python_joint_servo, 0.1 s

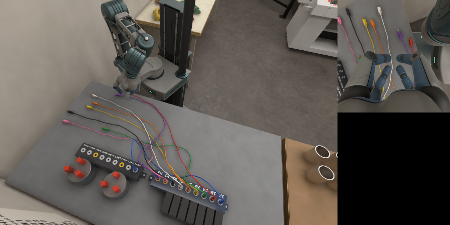R joints 6 -90 -11 126 64 78 -116, 359 104 127, 15 -35 -93, -72 61 -35, 27, tips 0 -23 158, 23 0 158, 0 23 158, -22 0 157. Torso joints 514. Base. Camera 646 662 806, -42 -36 -83, -67 74 2
arm.servo_j([0.106, -1.563, -0.194, 2.200, 1.122, 1.355, -2.033])
arm.gripper.move(0.027)
arm.move_thumb(0.000, -0.023, 0.158)
arm.move_index(0.023, 0.000, 0.158)
arm.move_middle(0.000, 0.023, 0.158)
arm.move_ring(-0.022, 0.000, 0.157)
torso.move(0.514)
base.move(0.000, 0.000, 0.000)

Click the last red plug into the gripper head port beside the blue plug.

arm.servo_j([0.107, -1.560, -0.193, 2.199, 1.118, 1.354, -2.033])
arm.move_index(0.023, 0.000, 0.157)
base.move(-0.018, 0.000, 0.000)
